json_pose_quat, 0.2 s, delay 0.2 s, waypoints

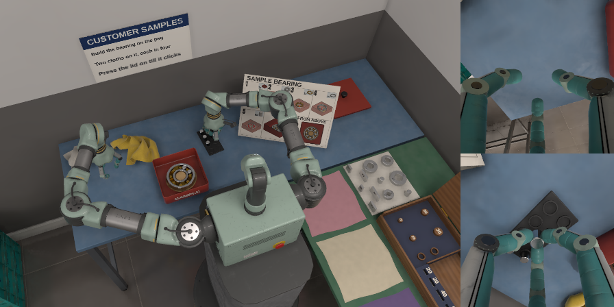R 559 -41 70, 1 0 -100, -35 94 -1, 13, tips 0 -15 145, 12 8 145, -13 8 145. L 485 438 165, 0 0 -100, 12 -99 0, 45, tips 0 30 147, 27 -15 146, -26 -15 147. Base. Camera -448 269 1560, 50 -19 -84, -35 -94 1
{"right": {"position": [0.559, -0.041, 0.070], "rotation": [0.004, -0.178, 0.984, -0.002], "gripper": 0.013, "thumb": [0.000, -0.015, 0.145], "index": [0.012, 0.008, 0.145], "middle": [-0.013, 0.008, 0.145]}, "left": {"position": [0.485, 0.438, 0.165], "rotation": [0.002, -0.998, -0.060, 0.000], "gripper": 0.045, "thumb": [0.000, 0.030, 0.147], "index": [0.027, -0.015, 0.146], "middle": [-0.026, -0.015, 0.147]}, "base": [0.000, 0.000, 0.000]}

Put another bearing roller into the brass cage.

{"right": {"position": [0.513, 0.008, 0.100], "rotation": [0.000, -0.181, 0.983, -0.001], "gripper": 0.000, "thumb": [0.000, -0.009, 0.143], "index": [0.005, 0.003, 0.141], "middle": [-0.005, 0.003, 0.141]}, "left": {"position": [0.485, 0.439, 0.165], "gripper": 0.044, "index": [0.026, -0.015, 0.147], "middle": [-0.027, -0.015, 0.147]}}
